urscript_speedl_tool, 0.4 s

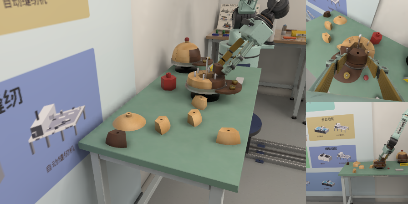R 323 364 1143, -64 76 -7, -10 0 99, 81. Base. Camera 512, -1 43 90, 100 2 0

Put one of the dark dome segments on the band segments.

speedl(in_tool([-0.016, 0.000, 0.020, 0.00, 0.00, 0.00]), a=5)
rq_move(151)
set_base([0.000, 0.000, 0.000])
